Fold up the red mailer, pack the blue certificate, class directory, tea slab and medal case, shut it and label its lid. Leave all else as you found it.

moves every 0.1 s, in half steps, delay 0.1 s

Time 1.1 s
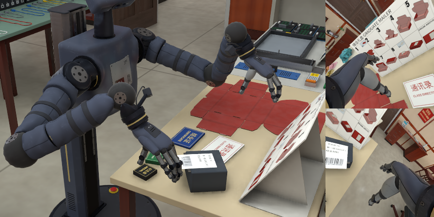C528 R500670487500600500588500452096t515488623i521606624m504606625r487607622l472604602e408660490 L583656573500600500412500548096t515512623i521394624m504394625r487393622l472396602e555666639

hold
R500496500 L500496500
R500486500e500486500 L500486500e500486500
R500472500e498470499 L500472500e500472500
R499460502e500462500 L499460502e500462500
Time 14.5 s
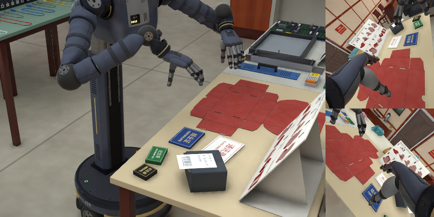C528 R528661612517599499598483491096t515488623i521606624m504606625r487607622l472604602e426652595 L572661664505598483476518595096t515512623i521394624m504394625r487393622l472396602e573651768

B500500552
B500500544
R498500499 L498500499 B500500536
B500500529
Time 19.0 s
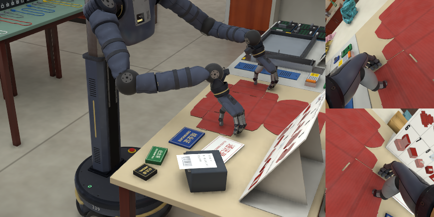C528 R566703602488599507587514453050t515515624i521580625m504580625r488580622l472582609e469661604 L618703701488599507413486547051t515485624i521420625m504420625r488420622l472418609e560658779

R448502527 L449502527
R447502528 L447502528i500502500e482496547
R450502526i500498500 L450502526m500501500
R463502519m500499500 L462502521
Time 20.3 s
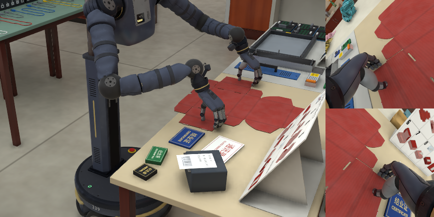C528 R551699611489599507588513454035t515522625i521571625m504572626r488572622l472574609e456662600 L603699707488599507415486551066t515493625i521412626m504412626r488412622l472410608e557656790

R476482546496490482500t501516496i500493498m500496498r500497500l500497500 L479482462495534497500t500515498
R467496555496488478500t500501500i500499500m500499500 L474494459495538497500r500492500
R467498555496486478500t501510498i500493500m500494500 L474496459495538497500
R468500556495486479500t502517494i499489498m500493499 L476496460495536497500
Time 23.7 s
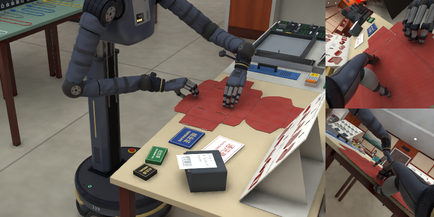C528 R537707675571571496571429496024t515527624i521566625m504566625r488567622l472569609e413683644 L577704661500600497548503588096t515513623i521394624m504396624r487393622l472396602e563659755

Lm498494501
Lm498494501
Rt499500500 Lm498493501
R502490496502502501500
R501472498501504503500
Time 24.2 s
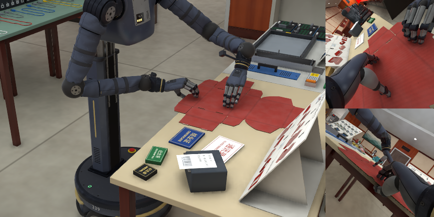C528 R537707675571571496571429496024t515527625i521566625m504566625r488567622l472569609e413683644 L577704661499600496548504588096t515512623i521394624m504395626r487393622l472396602e563659755

R503458499501506503500t499501499 Lt501499500m498492500
R510452494500508504500
R517454489502510505500t500504499 Lm497492499
R524458485502510505500t500505499
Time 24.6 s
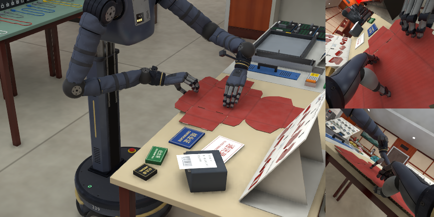C528 R537699675569572493572431493027t515524624i521566625m504566625r488567622l472569609e414684644 L577704661499600496548504588096t515512623i521394624m504395626r487393622l472396602e563659755

R532462483501508507500t500507499 Lm498492499
R541468479499508506500t499509499 Lt502497501
R546476477500510504500t499510499e553512494 Lt502496501
R548484473502510505500t499512499e554510497 Lt502495501m500497500
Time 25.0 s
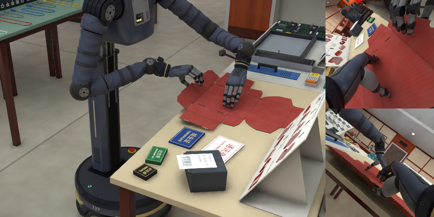C528 R542691672565575489574434488030t516521625i521566625m504566625r488567622l472569609e422686643 L577703661500600497548502588096t515514622i521394624m503391625r487393622l472396602e563658754

R552492471502508505500t498515498e552510500 L499534506t502494501
R554500470501510503500t499518497e550508504 Lm502500500
R553506472499510502500t499521496e546506504 L496538507t503495501i502503501
R548512473499508502500t499524496e538504504 Lm503503501
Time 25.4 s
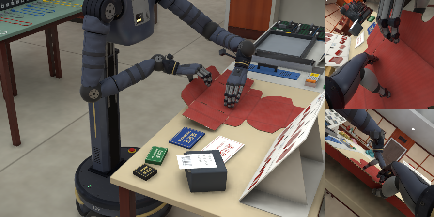C528 R550690667561578486576437481035t515516626i521566625m504566625r488567622l472569609e432688644 L578702661501600499547501588096t514512622i518392623m501388625r487393622l472396602e564658754

R545516474t499526495 Li504505502m503505501
R544520471500504500500t499529494 Lt507496502i507506503m504506502
R539518473498504499500t499531493 Lt512496502m505508502
Rt499534492 Lt515496502i507507503m505509502
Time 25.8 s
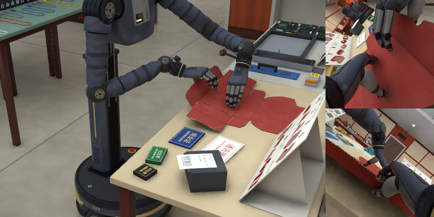C528 R557693664559580484576439478036t515515626i521566625m504566625r488567622l472569609e438689645 L579702660502600497546502589096t506513621i517391623m499388624r487393622l472396602e564658754

Rt499536491 Lt517496502i506507503m506510502
Rt499537490 Lt519496502i506507503m506511502
Rt500539489 Lt520496502i507508503m506511503
Rt499539489 L487540511t520496502m507511503
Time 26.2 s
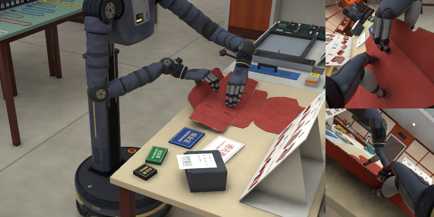C528 R557694664558580484577439478035t515516626i521566625m504566625r488567622l472569609e438689645 L579702660502600496547502588096t508513621i519393623m501389624r487393622l472396602e564658754

Lt520496501i507508502m507511502
Rt499539488 L488542514509502505500t519495501i507507502m507511502
Lt518495501m506511502
Rt499539487
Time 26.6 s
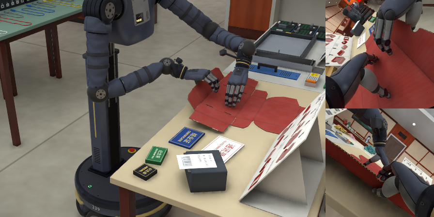C528 R557694664558580484577440478033t515518625i521566625m504566625r488567622l472569609e438689645 L579702659502600496547503588096t514514622i521394624m505393625r487393622l472396602e564658754

Li505508502m504510502
Rt499539487 Lm504510502
Lt512494501i505508502
R522494484 Lt510494501i504511503m503509502
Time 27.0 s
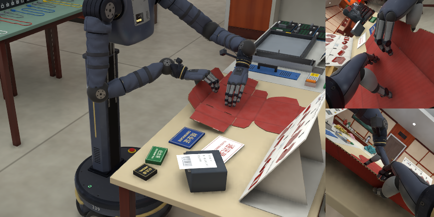C528 R557695664558580484577440478030t514521625i521566625m504566625r488567622l472569609e438689645 L579701659501600495546503588096t518516621i522395624m505395625r487393622l472396602e564658754

Lt508493501m503508502
Rt500536488 Lt505493502i504513504
Lt503493502i503515504
Li503514504
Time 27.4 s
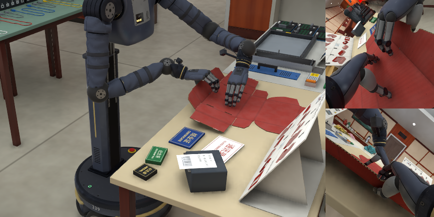C528 R557695664558580484577440478030t514521625i521566625m504566625r488567622l472569609e438689645 L579701659501600495546504589096t516515621i522395624m505395625r487393622l472396602e564658754

Lt500493502m503507502
Lt503493502i504513503
Rt499535489 Lt505493502m504506502
Rt499534489 Lt505493502m504506501
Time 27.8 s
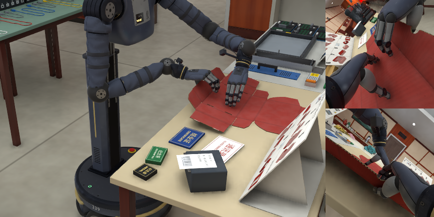C528 R557695664558580484576439478029t514522624i521566625m504566625r488567622l472569609e438689645 L578701660500600494545505589096t513515621i521396625m504395626r487393622l472396602e564658755

R511490483502502505500 Lt501492502
R496484486506502519500t499533489 Lt506493502m504505501
R483480489507500529500 Lt504493502
R473480490507498533500t497526490 Lt504493503
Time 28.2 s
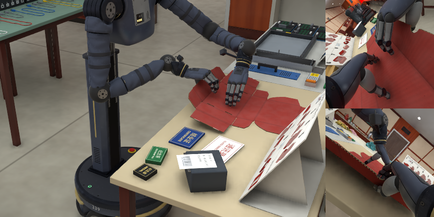C528 R554694664547587487584451475019t515532623i521566625m504566625r488567622l472569609e441689644 L579701659500600494545505589096t513515620i521396625m505395626r487393622l472396602e564658755

R472486494506498535500t498523491 Lm503504501
R473496495506498535500t498519492 L488546514
R478504495508500536500t499515494e540494480 Lt505493502m503503501
R478510495507500538500t499510496e547488466 Lt501493502
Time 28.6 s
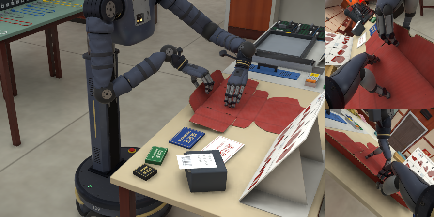C528 R547695664526596492593473474010t513541621i521566625m504566625r488567622l472569609e445688643 L578703660500600495546504589096t513514621i524400626m504395625r487393622l472396602e563658755

R483508493505500530500t500505498e535490476 Lt505496501
Rt500499500
R500502496t500496501 Lt503497501i500506501
Rt500494502 Lm503503502
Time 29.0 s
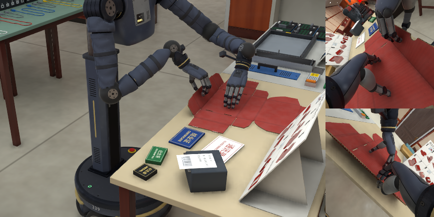C528 R543696664510599495596489474009t514542620i521566625m504566625r488567622l472569609e451687638 L578704660499600496546504589096t516511622i525403627m505394625r487393622l472396602e563659755

Rt500493502 Lt500497501i499505501
Rt500493502 Lt498497501
Rt500493502 Lt503497501i498505501m502503502
Rt500495501 Lt503497501i498504501
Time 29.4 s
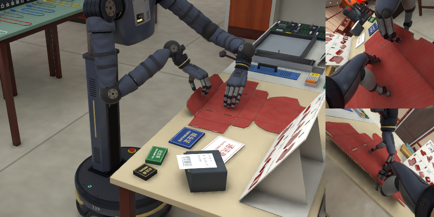C528 R543696664510599495596489474019t514532623i521566625m504566625r488567622l472569609e451687638 L578704660499600496546504589096t515511622i524403627m504394625r487393622l472396602e563659755

Rt500496501 Lt499497501i497504501
Rt500498500 Lt503498501i497503500m503503501
Li497502500
Lt503498501i498501500
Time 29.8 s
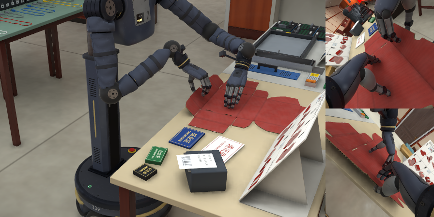C528 R543696663510599495596489474026t515526625i521566625m504566625r488567622l472569609e451687638 L578704660499600496547504588096t516511622i521404627m503394625r487393622l472396602e563659755

hold
Lt499497500i498501500m504503501
Rt500502500 Lt503498500i498500499
Lt502498500
Rt500503500 Lt502498501i499500500
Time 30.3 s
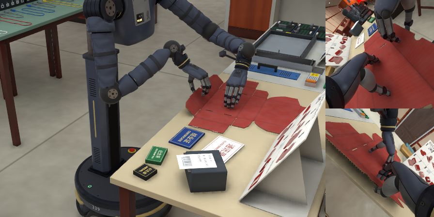C528 R543696664510599495596489474026t515525625i521566625m504566625r488567622l472569609e451687638 L577704661499600496547504588096t515510622i520403626m504393625r487393622l472396602e563659755

Lt499497501
Lt502498501i499501501m503503502
Rt500503499 Lt504498501i500501500
Lt503498501i500502500
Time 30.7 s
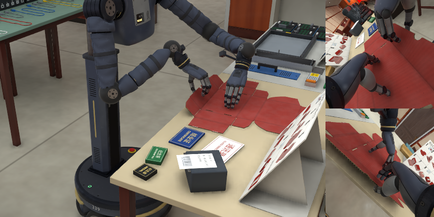C528 R543696664510599495596489474025t515526625i521566625m504566625r488567622l472569609e451687638 L578704661500600496547504588096t515510622i520403626m504393625r487393622l472396602e563659755

Rt500503499 Lt501498501i500501500
Lt503498501i500503501
Rt500503499 Li500504501
Lt502498501i500502501
Rt500503500 Lt502498500i501501500m502503502
Rt500503500 Lt503498500i501500500
Li501499499
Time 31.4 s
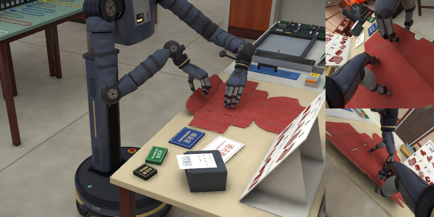C528 R543696663510599495596489474024t515527624i521566625m504566625r488567622l472569609e451687638 L578704661500600496547503588096t516511623i520404627m505394625r487393622l472396602e563659755

hold
hold
Rt500504499 Lt500498500
Lt503498501
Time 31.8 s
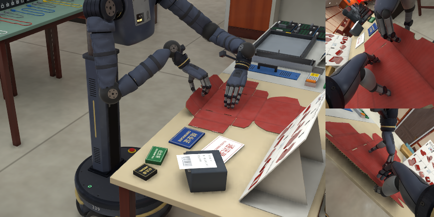C528 R543696664510599495596489474024t515527625i521566625m504566625r488567622l472569609e451687638 L578704661500600496547504588096t516510622i521403626m505393625r487393622l472396602e563659755

Lt502498501i500501501m501504502
Li500502501m501504501
hold
Lt498497500
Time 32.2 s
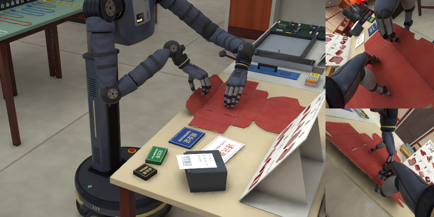C528 R543696663510599495596489474023t515528624i521566625m504566625r488567622l472569609e451687638 L577704661500600496547504588096t516510622i521403626m504394625r487393622l472396602e563659755

Rt500502500 Lt503498500
Lt502498500
Lt501498501
Lt498497501i500501500
Lt502498501
Lt504498501
Lt503498501i501500500
Lt501498501
Lt503498501
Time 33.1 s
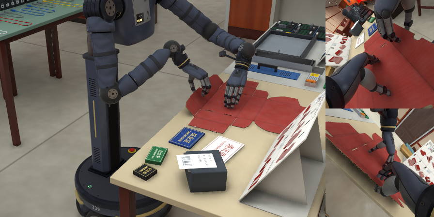C528 R543696663510599495596489474024t515527625i521566625m504566625r488567622l472569609e451687638 L577704661500600496547503588096t516510623i521403626m504394625r487393622l472396602e563659755

Lt502498500
Lt501498500m501504502
Rt500502499 Lt503498500i500501500
Lt502498500
Lt501498501
hold
Lt498497501i501502501
Lt503498501
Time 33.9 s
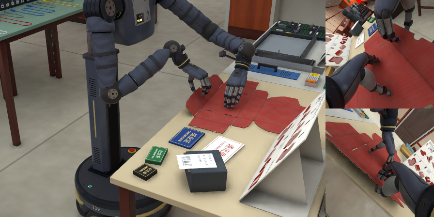C528 R543696663510599495596489474024t515527624i521566625m504566625r488567622l472569609e451687638 L577704661499600496547504588096t516510622i520403626m504394625r487393622l472396602e563659755

Li501502501
Rt500502500
Lt501498500
Lt503498501i500501500
Lt502498501i501500500
Lt500498501
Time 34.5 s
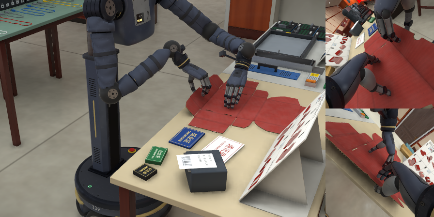C528 R543696663510599495596489474024t515527624i521566625m504566625r488567622l472569609e451687638 L577704661500600496547503588096t516511623i521403627m504394625r487393622l472396602e563659755

Lt503498500i501499499m501503502
Lt502498500i500499499
hold
Li500501501
Lt500498501i500498501
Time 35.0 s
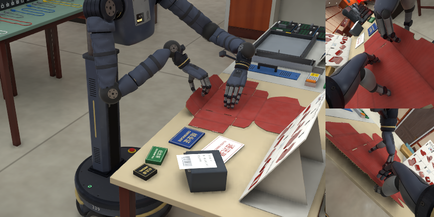C528 R543696664510599495596489474024t515527624i521566625m504566625r488567622l472569609e451687638 L577704661500600496547504588096t516510622i521402626m504393625r487393622l472396602e563659755

Lt498498501i500496500
Lt503498501i500493498
Lt503498500i500493497
Lt501498500
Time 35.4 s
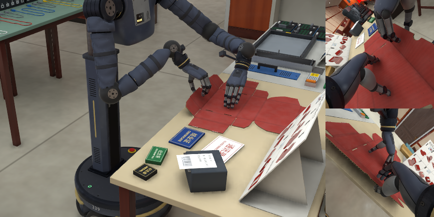C528 R543696664510599495596489474024t515527624i521566625m504566625r488567622l472569609e451687638 L577704661500600496547504588096t516510623i521398626m504393625r487393622l472396602e563659755

Lt503498500i500498499
Rt501501500 Lt502498500
Lt501498501i500497499
Lt500498501m502504501
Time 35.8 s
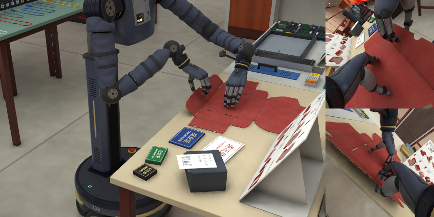C528 R543696664510599495596489474024t515527625i521566625m504566625r488567622l472569609e451687638 L577704661500600496547504588096t516510622i521398625m504393625r487393622l472396602e563659755

Rt500502500 Lt498498501
Lt503498500
Lt502498501
hold
Lt501498500
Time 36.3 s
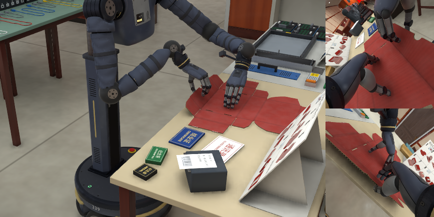C528 R543696663510599495596489474025t515527625i521566625m504566625r488567622l472569609e451687638 L577704661500600496547503588096t516511622i521396625m504394625r487393622l472396602e563659755

Rt500503499 Lt498497500
Lt502498500m502504502
Lt501498501
Lt501498501m502504503
hold
Lt498497501
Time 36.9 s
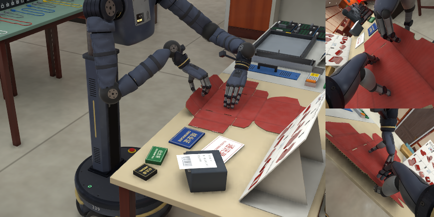C528 R543696663510599495596489474024t515527624i521566625m504566625r488567622l472569609e451687638 L577704661500600496547504588096t516510622i521396625m504394625r487393622l472396602e563659755

Rt499503499 Lt503498501
Lt502498500
Lt501498501
hold
R504500500t500501500i500496500m500496500r500496500l500496500 L497528505511502501500t498498501
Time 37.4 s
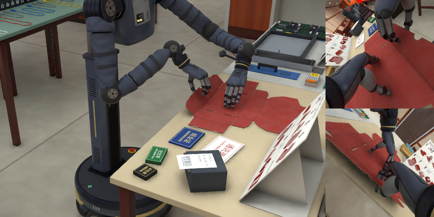C528 R543696664510599495596489474024t515527624i521566625m504566625r488567622l472569609e451687638 L577704661500600496547504588096t516510622i521396625m504393626r487393622l472396602e563659755

R511496506500498491500t501505499i500498499m500498499r500494500l500494500 L498530504514502507500t502498500
R519492512499496481500t502516496i500493498m500496498 L500534504517502516500
R521492516498496478500t503526491i500489496m500495497 L500536504517502518500t498498500
R523492512498498478500t503527490i500489496m500495498 L498540504518500517500t502498501m502503501
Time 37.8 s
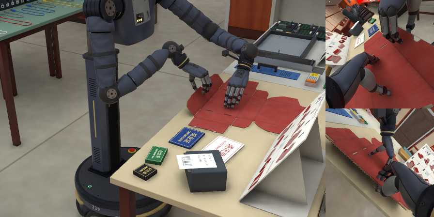C528 R546695666519598494595480476014t515533623i521561624m504562624r488561622l472563609e450687639 L578704660492600499547505588096t517511622i521396625m504394626r487393622l472396602e563658752

R527486501496500473500i500492498m500495499r500498500l500498500 L497540505517500511500
R530482491494500468500t502511496i500497499m500498500 Lt501497501
R532482487492500464500t502504499i500499500m500501501r500498500l500498500 Lt500496501m501502502
R533484484492500464500t502501501i500501501m500502502 Lt497496501m500501502
